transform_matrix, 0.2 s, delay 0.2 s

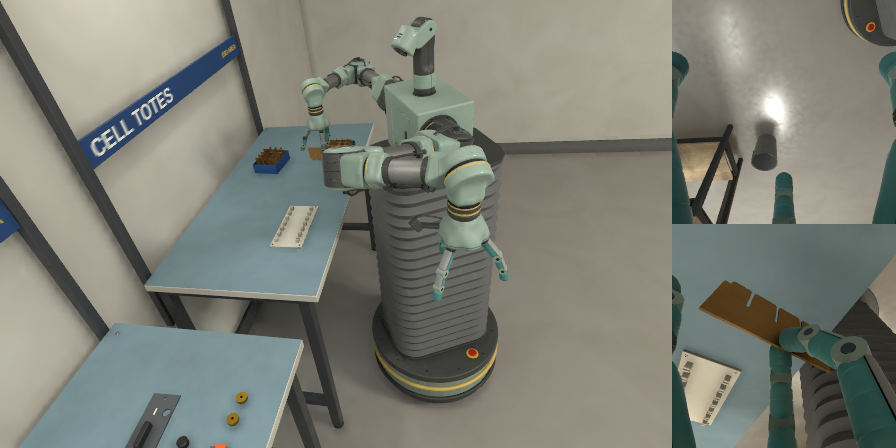R 294 -422 155, 0 1 -100, -89 46 0, 51, tips 0 -87 145, 4 2 144, -8 2 145. L 195 576 302, 0 0 -100, 0 -100 0, 142, tips 0 82 147, 71 -41 147, -71 -41 147. Base. Camera 515 1156 934, -11 -80 -59, -96 24 -14
right matrix: -0.463 -0.887 0.003 0.294 -0.886 0.463 0.013 -0.422 -0.013 0.003 -1.000 0.155; gripper: 0.051; thumb: 0.000 -0.087 0.145; index: 0.004 0.002 0.144; middle: -0.008 0.002 0.145
left matrix: 1.000 0.000 -0.002 0.195 0.000 -1.000 0.001 0.576 -0.002 -0.001 -1.000 0.302; gripper: 0.142; thumb: 0.000 0.082 0.147; index: 0.071 -0.041 0.147; middle: -0.071 -0.041 0.147
base: 0.000 0.000 0.000

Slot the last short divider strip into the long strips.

right matrix: -0.473 -0.881 -0.004 0.232 -0.881 0.473 0.007 -0.522 -0.004 0.007 -1.000 0.153; gripper: 0.048; index: -0.007 0.002 0.138; middle: 0.001 0.000 0.140
left matrix: 1.000 0.000 -0.002 0.195 0.000 -1.000 0.002 0.576 -0.002 -0.002 -1.000 0.303
